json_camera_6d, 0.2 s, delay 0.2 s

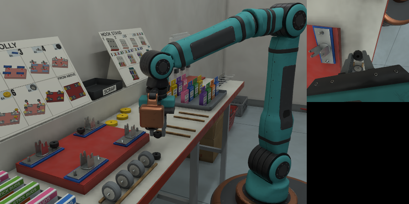R 14 99 930, 2 95 30, 99 2 -15, 28. Base. Camera 447, -2 -95 -30
{"arm": {"position": [0.014, 0.099, 0.930], "rotation": [0.145, -0.298, 0.943, 0.989, 0.021, -0.146], "gripper": 0.028}, "base": [0.000, 0.000, 0.000]}

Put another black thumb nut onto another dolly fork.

{"arm": {"position": [-0.081, 0.043, 0.916], "rotation": [-0.071, -0.301, 0.951, 0.997, -0.042, 0.061], "gripper": 0.015}, "base": [0.000, 0.000, 0.000]}
